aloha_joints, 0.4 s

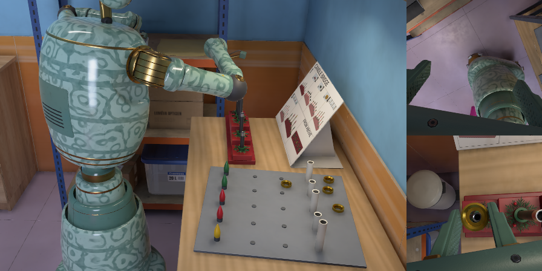R joints 76 24 -65 92 88 -136 -38, 602 -175 154, 39 -31 -87, -62 -79 1, 35. L joints 105 64 -94 129 126 -108 99, 399 262 183, 0 0 -100, 0 -100 0, 110. Torso joints 269. Base. Camera -768 -1257 849, 65 60 -47, 69 -72 1
[1.828, 1.115, -1.639, 2.244, 2.197, -1.882, 1.729, 1.00, 1.328, 0.416, -1.141, 1.613, 1.535, -2.381, -0.664, 0.32, 0.269, 0.000, 0.000, 0.000]

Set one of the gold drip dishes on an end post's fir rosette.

[1.827, 1.116, -1.639, 2.244, 2.196, -1.881, 1.728, 1.00, 1.301, 0.414, -1.141, 1.608, 1.484, -2.342, -0.690, 0.26, 0.269, 0.000, 0.000, 0.000]
